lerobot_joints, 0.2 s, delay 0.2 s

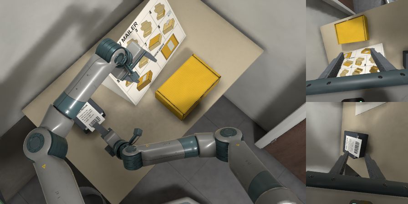R joints 45 3 -86 92 1 -66 -26, 587 214 939, 66 39 -64, -55 -33 -77, 56. L joints 76 17 -72 74 83 -78 -97, 716 -9 1134, 7 -40 -91, -47 79 -38, 90. Torso joints 904. Base. Camera 191 86 2368, 30 -7 -95, -26 -96 -1
{"right_j1.pos": 44.5, "right_j2.pos": 3.2, "right_j3.pos": -85.5, "right_j4.pos": 92.1, "right_j5.pos": 0.9, "right_j6.pos": -65.6, "right_j7.pos": -25.7, "right_grip.pos": 44, "left_j1.pos": 75.9, "left_j2.pos": 16.8, "left_j3.pos": -72.4, "left_j4.pos": 74.2, "left_j5.pos": 83.4, "left_j6.pos": -77.8, "left_j7.pos": -97.3, "left_grip.pos": 70, "t1.pos": 903.5, "forward.pos": 0.0, "left.pos": 0.0, "turn_left.pos": 0.0}

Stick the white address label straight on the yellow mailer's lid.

{"right_j1.pos": 44.5, "right_j2.pos": 3.1, "right_j3.pos": -85.6, "right_j4.pos": 92.3, "right_j5.pos": 0.7, "right_j6.pos": -66.0, "right_j7.pos": -25.7, "right_grip.pos": 44, "left_j1.pos": 75.9, "left_j2.pos": 17.3, "left_j3.pos": -72.3, "left_j4.pos": 75.5, "left_j5.pos": 83.3, "left_j6.pos": -77.8, "left_j7.pos": -96.6, "left_grip.pos": 70, "t1.pos": 903.5, "forward.pos": 2.3, "left.pos": -2.1, "turn_left.pos": -0.1}
